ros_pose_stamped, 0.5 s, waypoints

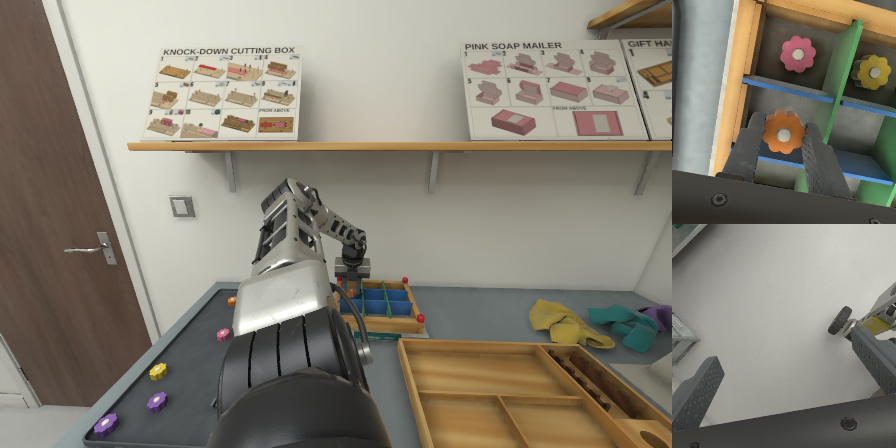R 272 -289 341, -32 -34 -88, -73 68 0, 110. L 223 730 89, 4 17 -98, 97 -24 -1, 32. Base. Head 80 18. Camera 56 92 538, 17 94 -31, 98 -17 0
right_pose: {position: {x: 0.2724, y: -0.2892, z: 0.3413}, orientation: {x: 0.386, y: -0.890, z: 0.094, w: 0.222}}
right_gripper: {position: 0.1100}
left_pose: {position: {x: 0.2229, y: 0.7300, z: 0.0890}, orientation: {x: -0.785, y: -0.614, z: -0.066, w: 0.056}}
left_gripper: {position: 0.0324}
base: {forward: 0.0000, left: 0.0000, turn_left: 0.000}
head: {pan: 1.395, tilt: 0.312}

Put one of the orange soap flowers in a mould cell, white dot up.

right_pose: {position: {x: 0.2725, y: -0.2891, z: 0.3412}, orientation: {x: 0.386, y: -0.890, z: 0.094, w: 0.222}}
left_pose: {position: {x: 0.2224, y: 0.7304, z: 0.0522}, orientation: {x: -0.785, y: -0.614, z: -0.067, w: 0.056}}
left_gripper: {position: 0.0286}
head: {pan: 1.394, tilt: 0.312}
